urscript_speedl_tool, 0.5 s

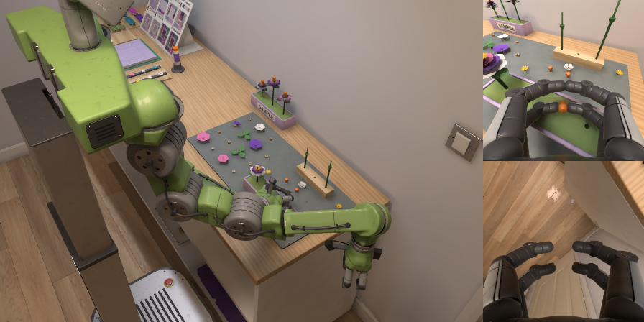R 311 1055 641, 0 100 0, 19 0 98, 25, tips 19 -21 131, 18 20 131, -18 20 131, -18 -20 131. L 142 1100 986, 48 47 74, 84 0 -55, 0, tips 18 8 130, 18 -4 130, -18 -14 130, -18 13 129. Base. Camera 1180, 0 69 72, 100 0 0

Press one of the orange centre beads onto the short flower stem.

speedl(in_tool([0.000, 0.000, 0.000, 0.00, 0.00, 0.00]), a=5) # right
rq_move(204) # right
set_thumb([0.000, 0.000, 0.000]) # right
set_index([0.000, 0.000, 0.000]) # right
set_middle([0.000, 0.000, 0.000]) # right
set_ring([0.000, 0.000, 0.000]) # right
speedl(in_tool([0.008, 0.000, -0.005, -0.01, -0.03, -0.02]), a=5) # left
rq_move(255) # left
set_thumb([0.000, 0.000, 0.000]) # left
set_index([0.000, 0.000, 0.000]) # left
set_middle([0.000, 0.000, 0.000]) # left
set_ring([0.000, 0.000, 0.000]) # left
set_base([0.000, 0.000, 0.000])
